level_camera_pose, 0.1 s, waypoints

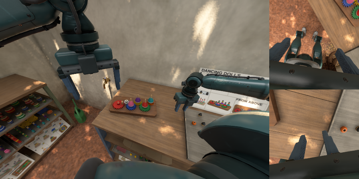R 277 432 352, 0 100 0, 100 0 9, 39. L -112 173 217, 0 100 0, 92 0 39, 110. Base. Camera 549, 0 62 78, 100 0 0
R569608338500600500600500509039 L472543304500600500592500539110 B500500500

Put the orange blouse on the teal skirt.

R586610333500600500600500507039 B499500500
